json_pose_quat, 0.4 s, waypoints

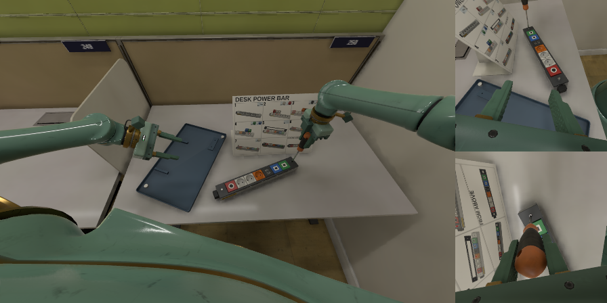R 573 -171 954, 0 0 -100, -91 -42 0, 33. L 374 278 999, 34 -75 -57, -94 -19 -30, 55. Base. Head 16 54. Camera 116 20 1426, 56 16 -81, 27 -96 0
{"right": {"position": [0.573, -0.171, 0.954], "rotation": [0.001, 0.842, -0.539, 0.002], "gripper": 0.033}, "left": {"position": [0.374, 0.278, 0.999], "rotation": [0.175, 0.643, -0.610, 0.428], "gripper": 0.055}, "base": [0.000, 0.000, 0.000], "head": [0.275, 0.949]}

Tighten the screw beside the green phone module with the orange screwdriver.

{"right": {"position": [0.573, -0.170, 0.952], "rotation": [0.001, 0.755, -0.656, 0.004], "gripper": 0.023}, "left": {"rotation": [0.176, 0.643, -0.611, 0.428]}}
